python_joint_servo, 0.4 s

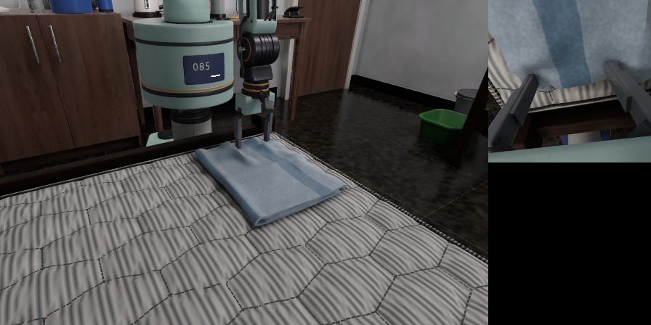R joints 1 59 -1 114 -4 6 3, 481 -16 571, 0 -2 -100, 0 -100 2, 78. Torso joints 29. Camera 1078 -413 914, -74 46 -50, 52 86 2
arm.servo_j([0.013, 1.033, -0.014, 1.994, -0.074, 0.111, 0.052])
arm.gripper.move(0.078)
torso.move(0.029)

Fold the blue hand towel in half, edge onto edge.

arm.servo_j([-0.004, 1.039, -0.014, 1.989, -0.067, 0.111, 0.062])
arm.gripper.move(0.080)
